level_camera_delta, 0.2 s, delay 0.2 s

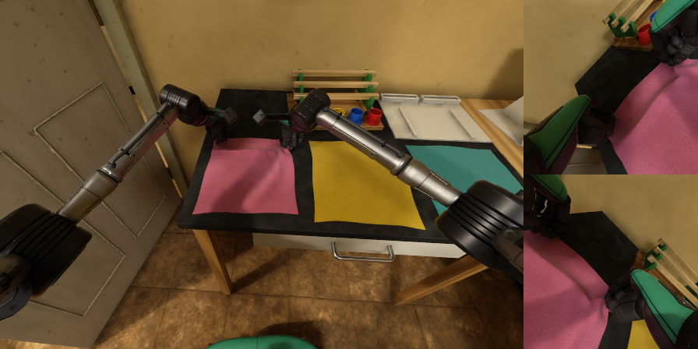R 73 463 502, 0 100 0, -13 0 99, 0, tips 17 51 120, 20 58 125, 5 45 124, -12 48 122, -28 50 109. L -119 460 515, 0 100 0, -30 0 -95, 0, tips 17 -57 119, 21 -67 124, 5 -44 122, -13 -58 122, -28 -60 110. Base. Head -3 42. Camera 1279, 1 77 64, 100 -1 0

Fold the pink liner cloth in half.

R500486496500500500501t502515492i499487495m500494497r500499500l500499500 L502489493500500500558t497548505i500482501m499459503r500473499l500472499 B500500500
